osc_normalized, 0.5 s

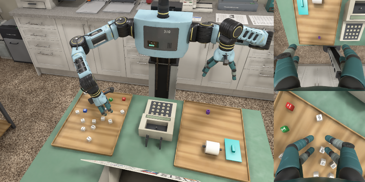R 474 -228 64, -16 24 -96, 84 54 0, 28, tips 19 -22 131, 19 22 131, -19 22 131, -19 -22 131. L 357 313 300, 0 0 -100, 0 -100 0, 112, tips 19 66 131, 19 -66 131, -19 -66 131, -19 66 131. Base. Camera 1225 159 909, -73 -20 -66, -24 97 -4

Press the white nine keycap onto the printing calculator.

[0.102, -0.035, -0.021, 0.150, 0.056, -0.480, 0.50, 0.000, 0.000, 0.000, 0.000, 0.000, 0.000, 0.000, 0.000, 0.000, 0.000, 0.000, 0.000, 0.000, 0.000, 0.000, 0.000, 0.000, 0.000, -1.00, 0.000, 0.000, 0.000, 0.000, 0.000, 0.000, 0.000, 0.000, 0.000, 0.000, 0.000, 0.000, 0.000, 0.000, 0.000]
